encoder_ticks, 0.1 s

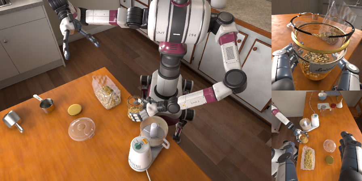R joints 142 100 81 112 -60 -82 64, 439 -423 434, 54 53 -65, 72 -69 3, 126, tips 0 -75 145, 23 74 147, 0 74 147, -23 74 147. L joints 76 14 64 88 -132 11 109, 449 -189 47, 2 -94 -34, -100 -2 1, 83, tips 0 53 145, 23 -46 147, 0 -48 147, -23 -51 147. Torso joints 200. Camera 1103 -59 917, -68 -12 -73, -17 99 -1
3662,3185,2968,3322,1361,1119,2779,126,0,-75,145,23,74,147,0,74,147,-23,74,147,2918,2204,2773,3055,551,2168,3288,83,0,53,145,23,-46,147,0,-48,147,-23,-51,147,200

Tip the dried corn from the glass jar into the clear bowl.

3662,3185,2968,3322,1361,1119,2779,126,0,-75,145,23,74,147,0,74,147,-23,74,147,2918,2205,2773,3056,552,2167,3288,64,0,23,142,23,-31,146,0,-31,146,-23,-35,147,200
